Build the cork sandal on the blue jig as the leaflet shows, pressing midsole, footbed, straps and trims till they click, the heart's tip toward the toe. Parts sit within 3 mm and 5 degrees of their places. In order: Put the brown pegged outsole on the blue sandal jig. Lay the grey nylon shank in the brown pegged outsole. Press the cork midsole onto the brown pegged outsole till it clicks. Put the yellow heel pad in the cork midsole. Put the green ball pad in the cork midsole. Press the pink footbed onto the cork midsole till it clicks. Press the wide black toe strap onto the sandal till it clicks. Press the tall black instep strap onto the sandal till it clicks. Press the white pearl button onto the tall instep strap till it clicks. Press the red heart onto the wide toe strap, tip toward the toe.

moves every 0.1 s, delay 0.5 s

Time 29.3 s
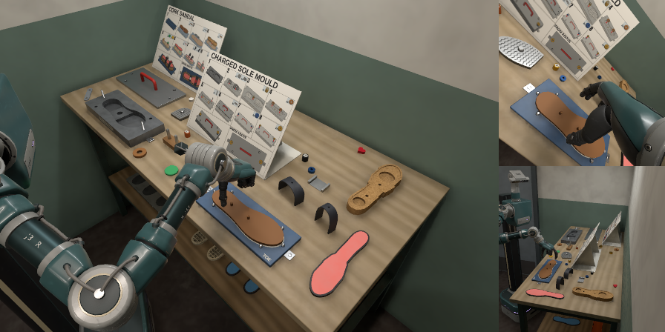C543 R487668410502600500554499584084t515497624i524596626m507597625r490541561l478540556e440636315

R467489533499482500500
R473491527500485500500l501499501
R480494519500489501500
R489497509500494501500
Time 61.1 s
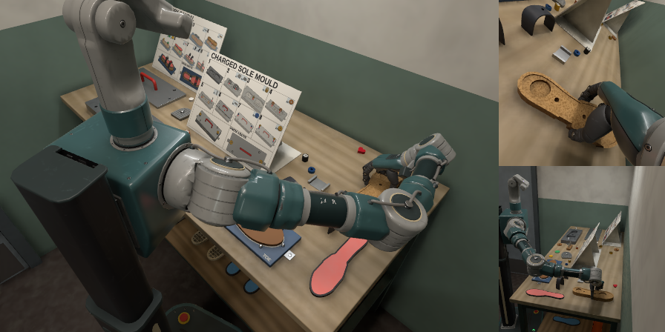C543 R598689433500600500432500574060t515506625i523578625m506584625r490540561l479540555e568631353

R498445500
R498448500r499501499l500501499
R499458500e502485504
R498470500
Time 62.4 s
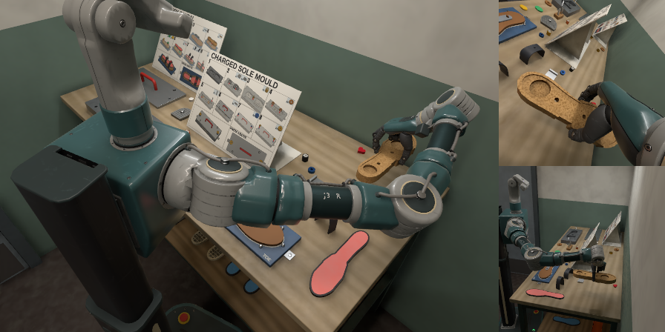C543 R597656433500600500432500574060t515506625i524578625m506584625r490542556l478542551e570620352

B467517467
B455524454
B448528446
B444531442
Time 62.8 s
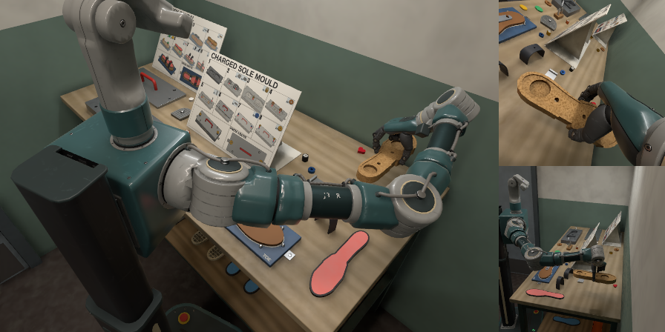C543 R598657433500600500432500574060t515506625i524578625m506584625r490542556l478542551e570620352

B445530443
B449528448
B458523456
B468517467
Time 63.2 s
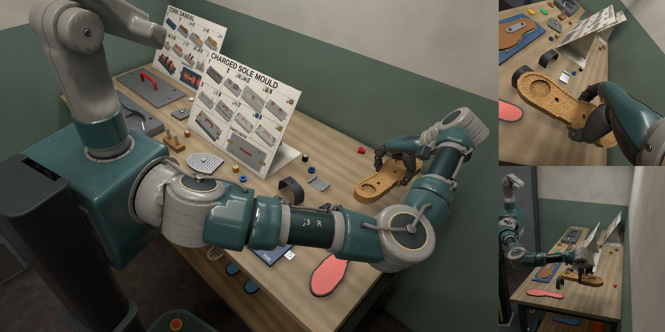C543 R593656413500600500438500579060t515506625i524578625m506584625r490542556l478542551e559620333

B482509481
hold
hold
hold
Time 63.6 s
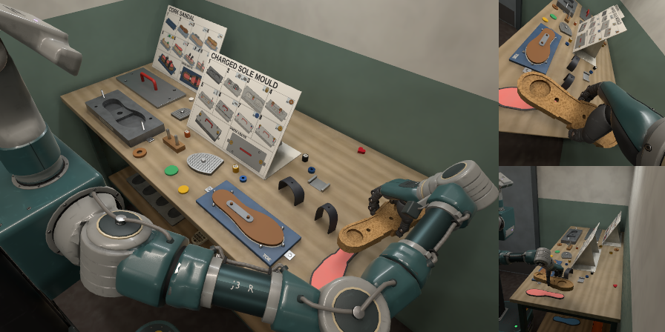C543 R577656370500600500453500588060t515506625i524578625m506584625r490542556l478542551e533621302

hold
hold
hold
hold
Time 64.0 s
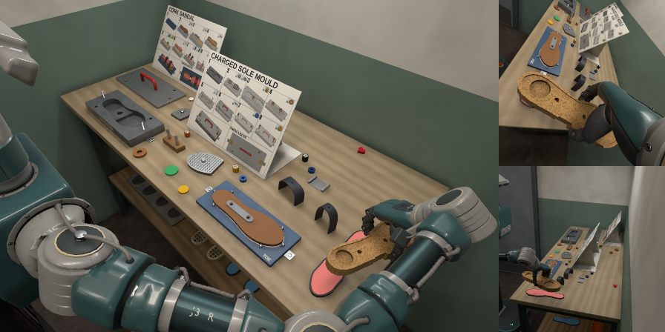C543 R571656359500600500458500591060t515506625i524578625m506584625r490542556l478542551e521621291

hold
hold
hold
R488500501500504500500
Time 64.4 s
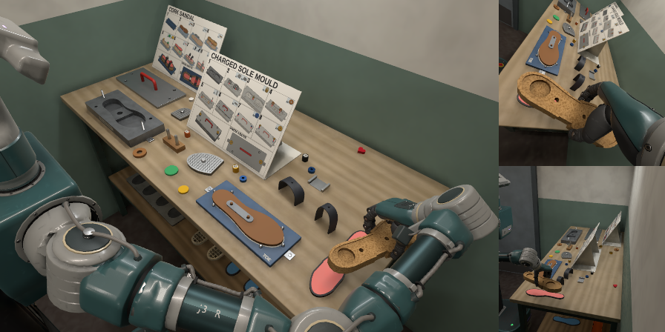C543 R572656360500600500457500590060t515506625i524578625m506584625r490542556l478542551e522620291

R476501503500509500500
R462503504500514500500
R453503506500517500500
R448504508500519500500
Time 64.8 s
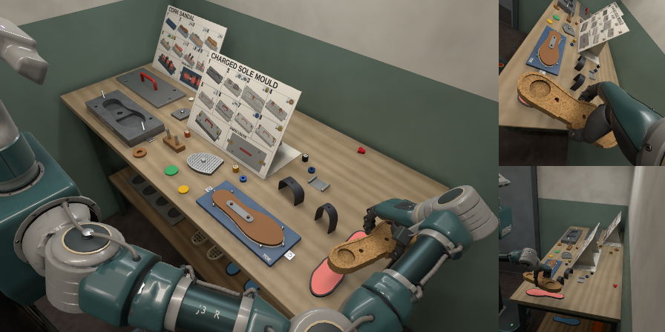C543 R572657360500600500458500591060t515506625i524578625m506584625r490542556l478542551e522621291

R446504509501520500500
R446505510501520500500
R447505510501519500500
R450505514501519500500
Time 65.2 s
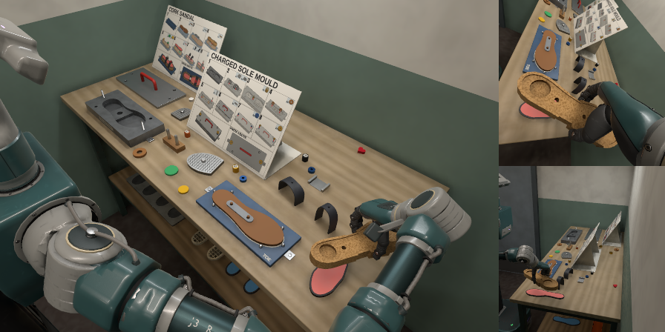C543 R562658361500600499471501596060t515506625i524578625m506584625r490542556l478542551e518620282

R452505517500520501500
R455505522500520501500
R457506527500520501500
R461507531500520501500
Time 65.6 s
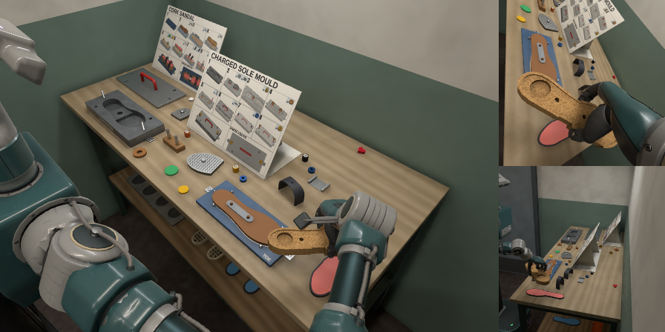C543 R540660364500600500498500600060t515506625i524578625m506584625r490542556l478542551e511615267

R464506535500520500500e520527542
R467506540500520500500e522529554
R469506543500520500500
R470510544500520500500
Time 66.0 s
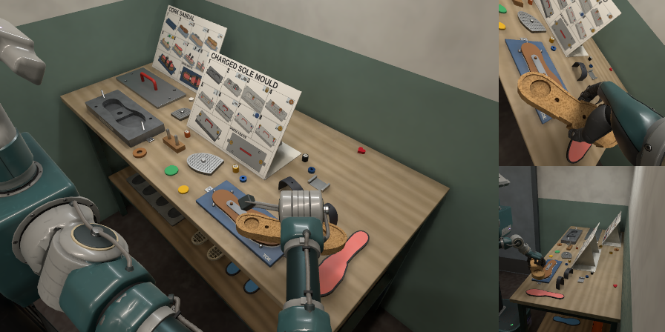C543 R522662371500600500525501597060t515506625i524578625m506584625r490542556l478542551e510614264

R471515542500519500500
R478524532500514500500
R486530519500509500500
R493524506
